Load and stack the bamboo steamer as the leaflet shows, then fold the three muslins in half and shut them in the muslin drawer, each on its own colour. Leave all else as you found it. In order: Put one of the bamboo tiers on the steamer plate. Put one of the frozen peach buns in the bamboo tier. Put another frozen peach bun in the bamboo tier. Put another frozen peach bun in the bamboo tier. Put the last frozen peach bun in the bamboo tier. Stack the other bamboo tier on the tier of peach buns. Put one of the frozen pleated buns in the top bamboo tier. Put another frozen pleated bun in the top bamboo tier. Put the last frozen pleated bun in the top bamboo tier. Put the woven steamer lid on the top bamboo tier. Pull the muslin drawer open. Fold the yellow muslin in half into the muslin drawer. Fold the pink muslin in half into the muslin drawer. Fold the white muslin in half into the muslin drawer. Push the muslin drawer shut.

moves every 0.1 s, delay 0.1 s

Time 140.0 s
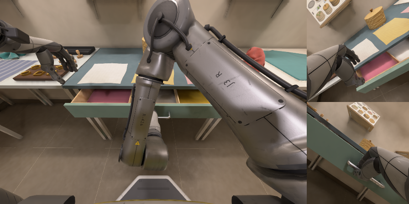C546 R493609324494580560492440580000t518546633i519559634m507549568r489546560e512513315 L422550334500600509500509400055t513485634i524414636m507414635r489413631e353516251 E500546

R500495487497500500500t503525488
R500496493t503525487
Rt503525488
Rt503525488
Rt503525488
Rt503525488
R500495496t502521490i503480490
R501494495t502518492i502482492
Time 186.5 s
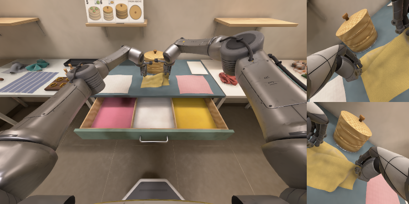C546 R526608427500600503509497600000t520555626i526567637m507563636r489562631e571532331 L484616437500600502491502400001t518456630i525439635m506438635r489438631e440558332 E500546

R500505497501498500500 L501514499
R500504498500497500500 L499510498
R500503499 L500508498
R501502499500498500500 L501503498
R500501498 L500501497
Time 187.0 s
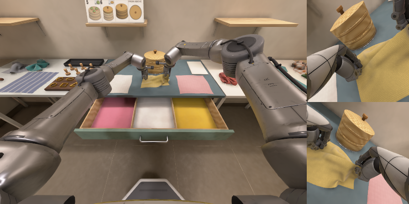C546 R526611427500600503506497600000t520555626i526567637m507563636r489562631e572534331 L485622438500600503493503400000t518456630i525440635m506439635r489438631e443560332 E500546

hold
hold
hold
R500499499 Lt500499500
Lt496521504
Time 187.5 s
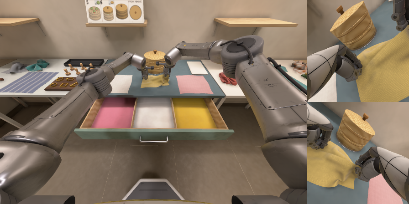C546 R526611427500600503505497600000t520555626i526567637m507563636r489562631e572534331 L485622438500600503493503400000t518456630i525440635m506439635r489438631e442560332 E500546

Lt495525504
Lt495525505
Lt496520503
Lt497519503
Lt496521502
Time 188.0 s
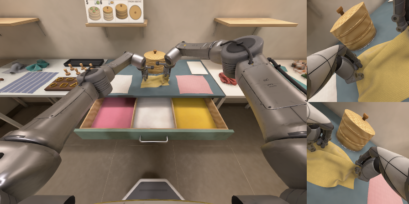C546 R526611427500600503505497600000t520555626i526567637m507563636r489562631e572534331 L485622438500600503493503400018t515473635i525439635m506438635r489438631e443560332 E500546

Lt496521501
Lt496522500
Lt496522499
Lt497521499
Lt497519499
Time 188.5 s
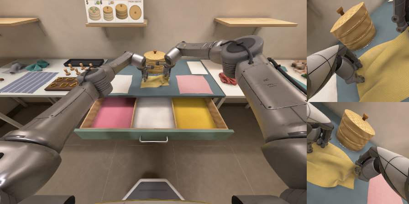C546 R526611427500600503505497600000t520555626i526567637m507563636r489562631e572534331 L485621438500600503493503400029t513484636i525439635m506438635r489438631e443560332 E500546

Lt497518499
Lt497518498
L498504496t497519497
L498501496500500500500t497520496
L499495496499500500500
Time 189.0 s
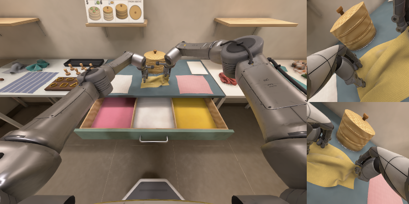C546 R526611427500600503505497600000t520555626i526567637m507563636r489562631e572534331 L485622438500600502493502400041t511496636i525439635m506438635r489438631e443560332 E500546

L499486495499500500500
L500479492498500500500
L499480486496500501500t500501500
L500484479495500501500
L498489472494500500500
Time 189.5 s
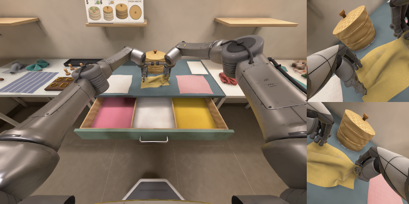C546 R526611427500600503505497600000t520555626i526567637m507563636r489562631e572534331 L485615434499600497493497400055t509510633i525439635m506438635r489438631e440556333 E500546

L497494466494500500500
L497500464494500500500e474505497
L498505465494500500500e477508495
L498509467494500500500e482508496
L498510471495500501500e488509497
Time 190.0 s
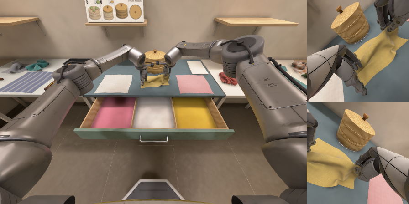C546 R526611427500600503505497600000t520555626i526567637m507563636r489562631e572534331 L483615416499599488494488401055t509510633i525439635m506438635r489438631e422556331 E500546

L500512481496501500500e495508498
L501511491497500500500e504509500
L501509497e507507501
L501508498499500500500
L499506499
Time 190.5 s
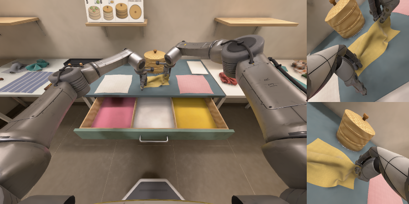C546 R526611427500600503505497600000t520555626i526567637m507563636r489562631e572534331 L483621411498599484493484401055t509510633i525439635m506438635r489438631e421558330 E500546

L499503498
hold
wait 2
R500499498 L499501498
R500499496 L499501497
R500500494 L498501493
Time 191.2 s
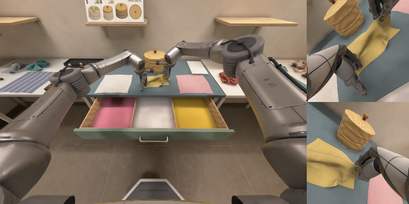C546 R526610427500600503505497600000t520555626i526567637m507563636r489562631e572534331 L483621411499599484493484401056t509510633i525439635m506438635r489438631e420559330 E500546

R500500493 L498501489
R499501492e498498500 L498502486i499501499
R499501491 L499502485i498503499
R499501490 L498502484i498504499
R500501491 L498502483i499503500
